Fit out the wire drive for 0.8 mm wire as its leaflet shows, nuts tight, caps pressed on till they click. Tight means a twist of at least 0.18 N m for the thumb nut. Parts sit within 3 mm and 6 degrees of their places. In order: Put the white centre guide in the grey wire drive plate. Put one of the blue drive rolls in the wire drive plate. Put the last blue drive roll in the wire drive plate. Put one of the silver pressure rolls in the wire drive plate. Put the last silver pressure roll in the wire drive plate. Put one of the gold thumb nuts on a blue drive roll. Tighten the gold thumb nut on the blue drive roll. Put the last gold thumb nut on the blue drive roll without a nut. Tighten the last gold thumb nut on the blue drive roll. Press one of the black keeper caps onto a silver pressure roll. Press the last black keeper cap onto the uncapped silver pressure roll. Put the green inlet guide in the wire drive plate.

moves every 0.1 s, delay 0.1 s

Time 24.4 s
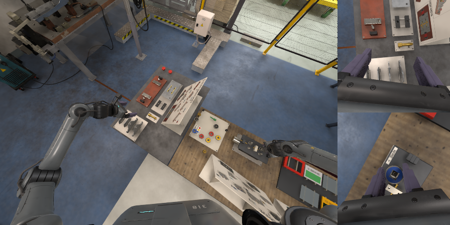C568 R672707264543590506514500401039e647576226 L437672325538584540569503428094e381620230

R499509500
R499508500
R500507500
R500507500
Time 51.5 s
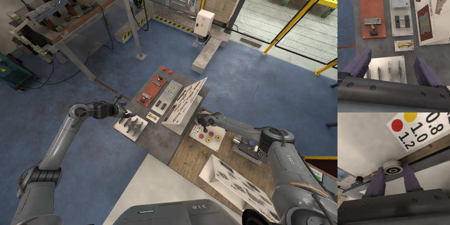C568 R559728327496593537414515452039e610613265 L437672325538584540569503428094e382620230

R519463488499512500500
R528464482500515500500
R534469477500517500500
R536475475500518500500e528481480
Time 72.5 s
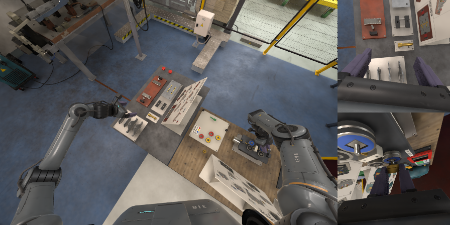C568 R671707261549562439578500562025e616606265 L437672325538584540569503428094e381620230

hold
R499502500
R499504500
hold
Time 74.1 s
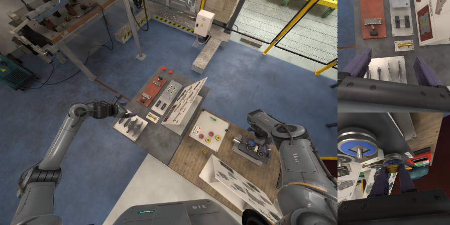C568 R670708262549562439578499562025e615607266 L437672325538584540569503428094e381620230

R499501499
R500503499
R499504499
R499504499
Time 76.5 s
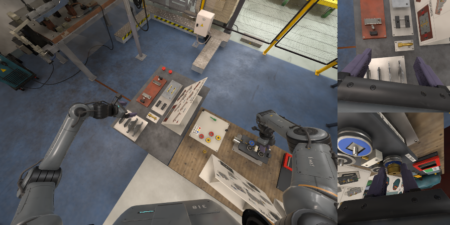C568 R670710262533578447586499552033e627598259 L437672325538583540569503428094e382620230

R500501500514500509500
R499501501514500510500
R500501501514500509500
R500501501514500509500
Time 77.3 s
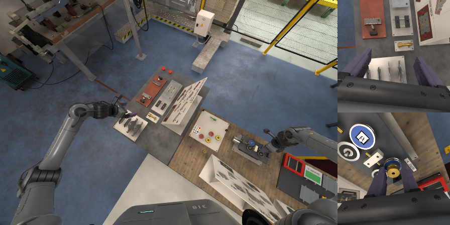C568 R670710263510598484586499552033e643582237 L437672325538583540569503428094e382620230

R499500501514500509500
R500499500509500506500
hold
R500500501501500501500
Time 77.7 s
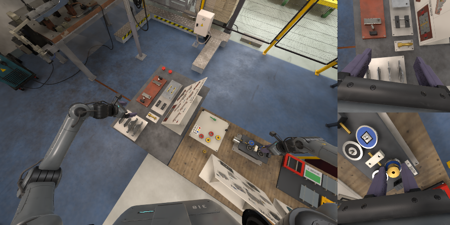C568 R670710264500600500585500552033e646577229 L437672325538584540569503428094e381620230

hold
hold
hold
hold
R500500500500486500500
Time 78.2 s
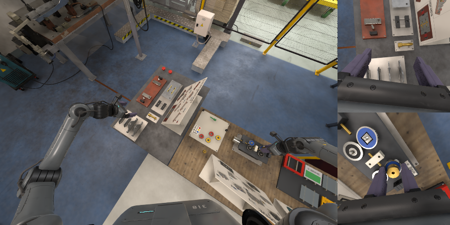C568 R670710264500600500585500552033e646577228 L437672325538584540569503428094e382620230

R500500500500471500500
R499500500500467500500
R499500500500469500500
R500500500500481500500
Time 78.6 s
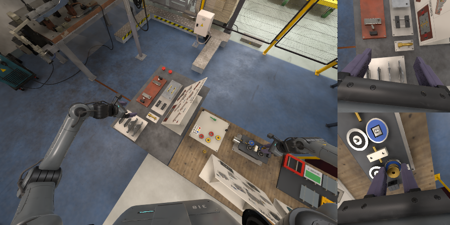C568 R670710264500600500558500582033e646577228 L437672325538584540569503428094e382620230

R501500500500494500500
hold
R500500500500500500466
hold
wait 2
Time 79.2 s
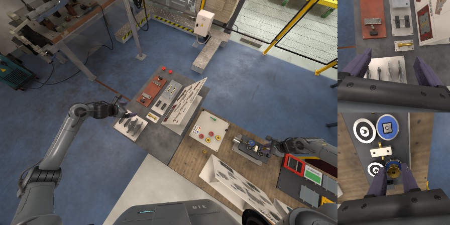C568 R670710264500600500548500588033e646577228 L437672325538584540569503428094e382620230

hold
hold
R500500500500504500500
R500500500500522500500
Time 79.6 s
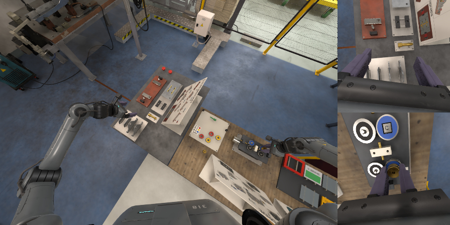C568 R670710264500600500549500587025e646577228 L437672325538584540569503428094e382620230

R500500500500541500500
R500500500500549500500
R500500501500551500500
R500500501500552500500
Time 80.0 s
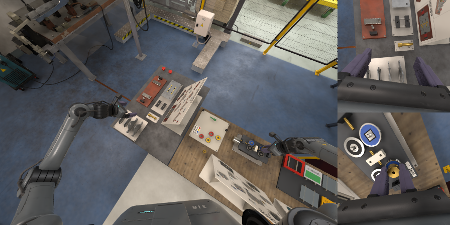C568 R670710263500600500591500543025e646578228 L437672325538584540569503428094e382620230

R500501501500552500500
R501501501500551499500
R501501501500551499500
R501501501500551500500
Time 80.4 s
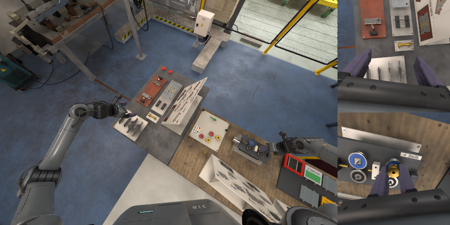C568 R669710263500600500594500465025e646578228 L437672325538584540569503428094e382620230

R501501501500551499500
R502501501500552499500
R502501500500551499500
R502501500500551499500
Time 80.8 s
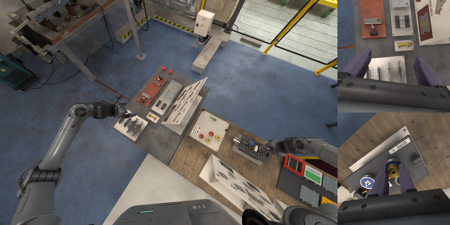C568 R669710264500600500541500409025e646578227 L437672325538584540569503428094e382620230

R502501500500551499500
R502501500500551499500
R502501500500552500500
R502501499500552500500
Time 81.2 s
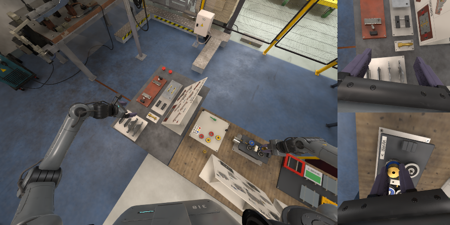C568 R669710264500600500464500407025e646578227 L437672325538584540569503428094e382620230

R502501499500551499500
R502501499499551500500e499499503
R502501499499551500500
R501501499499551500500
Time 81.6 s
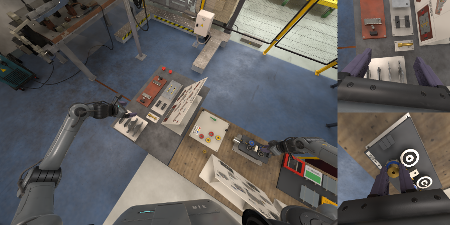C568 R669710264500600500408500460025e646578227 L437672325538584540569503428094e382620230

R501501498500551500500
R501501498500552500500
R501501498499552500500
R500501499499551500500
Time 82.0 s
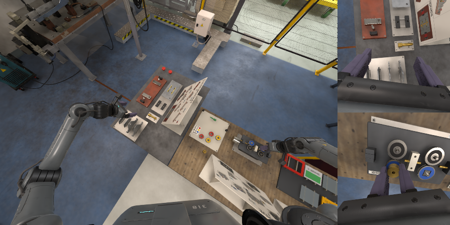C568 R670710264500600500408500538025e646579227 L437672325538584540569503428094e382620230

R500501499500551500500
R500501499500551500500
R500501499500547500500
R500501499500529500500
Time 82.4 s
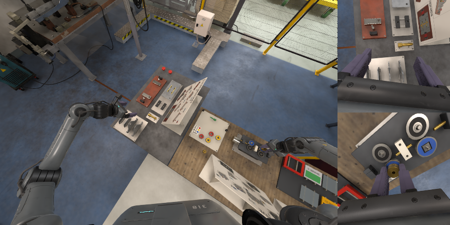C568 R670710264500600500461500592025e646579227 L437672325538584540569503428094e382620230

R500501499500510500500
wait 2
R500501499500500500514
R500501499500500500509
hold
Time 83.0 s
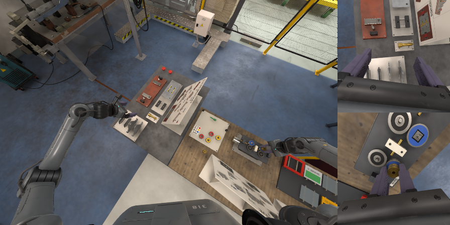C568 R670711264500600500478500598025e646579227 L437672325538584540569503428094e382620230

hold
hold
R499500500
R499499501500496500500
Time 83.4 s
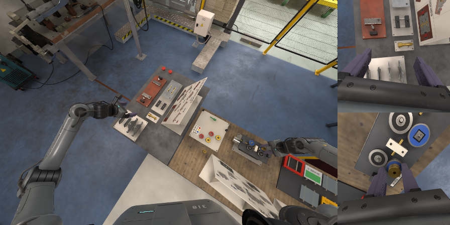C568 R670711263500600500478500598034e646579227 L437672325538584540569503428094e382620230

R500500501500477500500
R500500501500456500500
R500500500500448500500
R500500500500447500500
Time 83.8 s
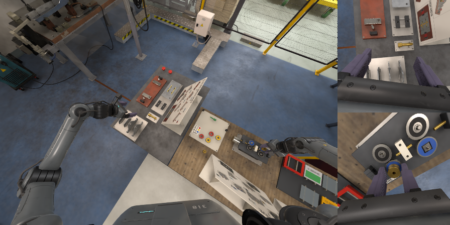C568 R670711264500600500430500571034e646579227 L437672325538584540569503428094e382620230

R500500500500447500500
R500500500500447500500
R500500500500447500500
R500500500500447500500
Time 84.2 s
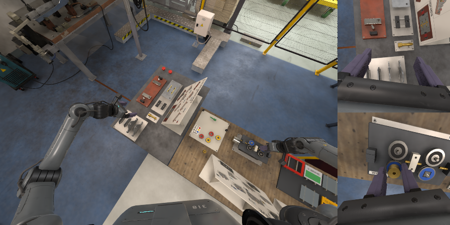C568 R670711264500600500400500497034e646579227 L437672325538584540569503428094e382620230

R500500500500447500500
R500500500500447500500e500498504
R500500500500447500500
R500500501500447499500
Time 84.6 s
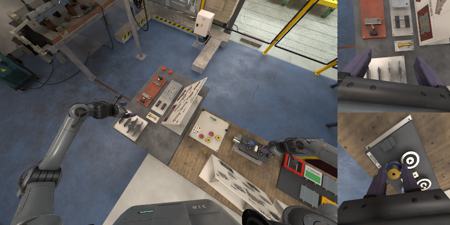C568 R670710264499600500434500425034e646578228 L437672325538584540569503428094e382620230

R500501499500447499500
R500500500500447500500
R500499500500447500500
R500500500500447500500
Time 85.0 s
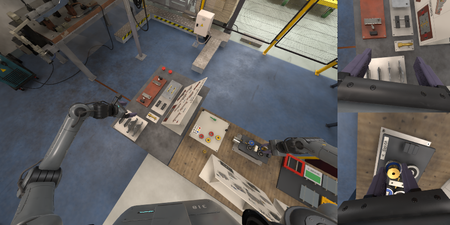C568 R670711264500600500510500401034e646578228 L437672325538584540569503428094e382620230

R500500500500447500500
R500500500500446500500
R500500500500447500500
R500500500500447500500
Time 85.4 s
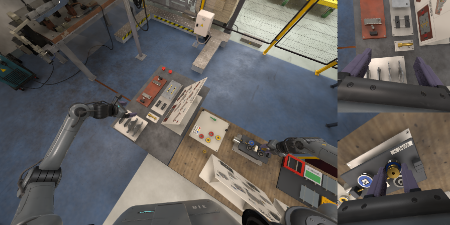C568 R670711264500600500580500440034e646578228 L437672325538584540569503428094e382620230

R500500500500447500500
R500500500500447500500
R500500500500447500500
R500500500500447500500
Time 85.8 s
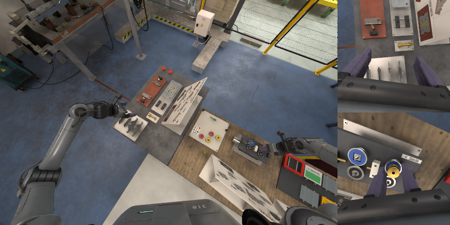C568 R670711264500600500598500518034e646578228 L437672325538584540569503428094e382620230

R500500500500447500500
R500500500500447500500
R500500500500447500500
R500500500500450500500
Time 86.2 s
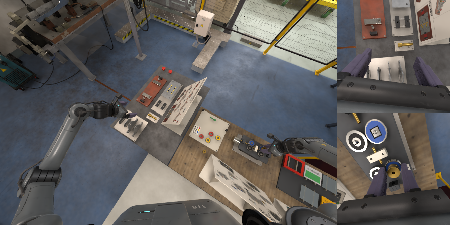C568 R670711264500600500554500584034e646578228 L437672325538584540569503428094e382620230

R500500500500469500500e500498504
hold
hold
R500500499500500500466
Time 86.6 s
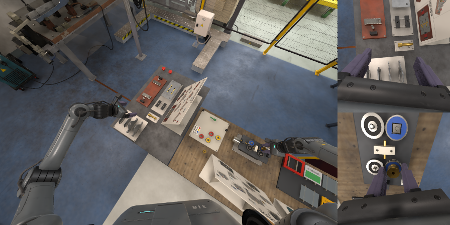C568 R670711264500600500529500596034e646577229 L437672325538584540569503428094e382620230

R500500500500500500500
hold
hold
hold
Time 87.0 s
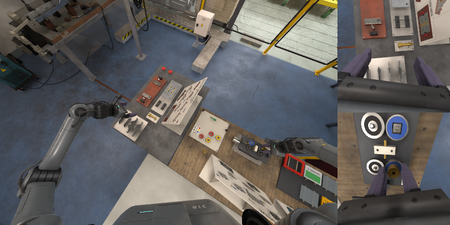C568 R670711264500600500529500596026e646577229 L437672325538584540569503428094e382620230

hold
R500500500500504500500
R500500500500523500500
R501500500500543500500
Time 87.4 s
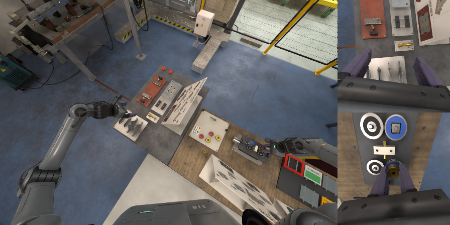C568 R670711264500600500543500590025e646577229 L437672325538584540569503428094e382620230

R501500500500551500500
R501500500500553500500
R501500500500554500500
R501500500500553500500
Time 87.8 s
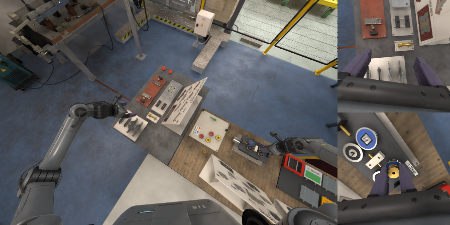C568 R670711264500600500595500531025e646578228 L437672325538584540569503428094e382620230

R501500500500553500500
R501500500500553500500
R501500500500553500500
R501500500500554500500
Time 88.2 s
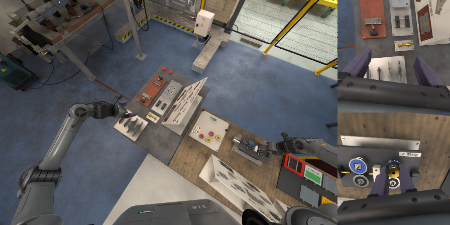C568 R669711264500600500587500452025e646578228 L437672325538584540569503428094e382620230

R501500500500554500500
R501500500500553500500
R501500500500553500500
R501500500500553500500
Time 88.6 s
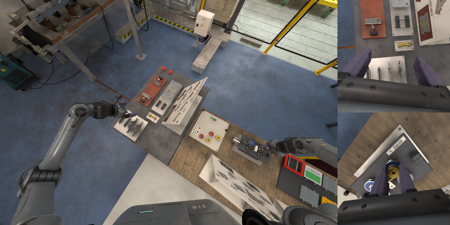C568 R669711264500600500524500403025e646578228 L437672325538584540569503428094e382620230

R501500500500553500500
R501500500500553500500
R501500500500553500500
R501500500500553500500
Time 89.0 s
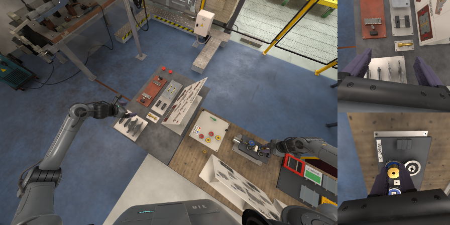C568 R669711264500600500445500416025e646579227 L437672325538584540569503428094e382620230

R501500499500554500500
R501500499500554500500
R501500499500553500500e500498501
R501500499500553500500
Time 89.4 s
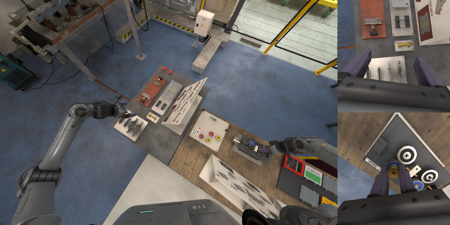C568 R669711264500600500401500484025e646579227 L437672325538584540569503428094e382620230

R501500500500553500500
R501500499500553500500
R501500499500553500500
R501500499499553500500
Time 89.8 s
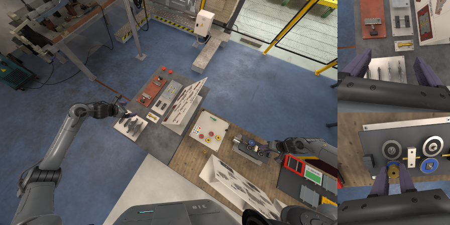C568 R670711264500600500421499561025e646579227 L437672325538584540569503428094e382620230

R501500499500554500500
R501500500500550500500
R501500500500530500500
R501500500500510500500
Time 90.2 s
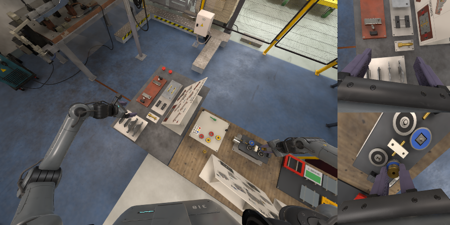C568 R670711264499600500476500597025e646579227 L437672325538584540569503428094e382620230

hold
hold
R501500500500500500514
R501500500500500500508
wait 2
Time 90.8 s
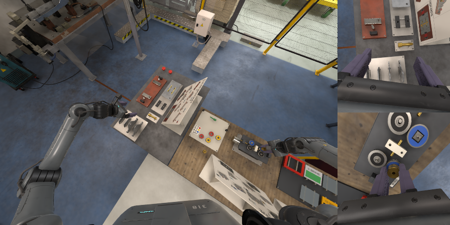C568 R670711264499600500478500598025e646579227 L437672325538584540569503428094e382620230

hold
R499500500500499500500
R498500500500495500500
R499500500500477500500
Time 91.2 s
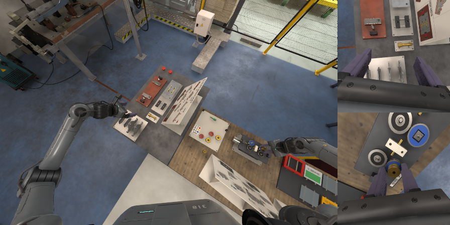C568 R670711264500600500475500597033e646579227 L437672325538584540569503428094e382620230

R500500500500457500500
R500500500500448500500
R500500500500447500500
R500500500500447500500
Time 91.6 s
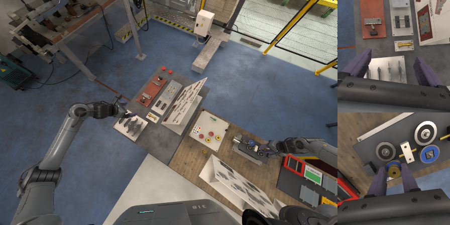C568 R670711264500600500417500555033e646579227 L437672325538584540569503428094e382620230

R500500500500447500500
R500500500500447500500
R500500500500447500500
R500500500500447500500e500498504
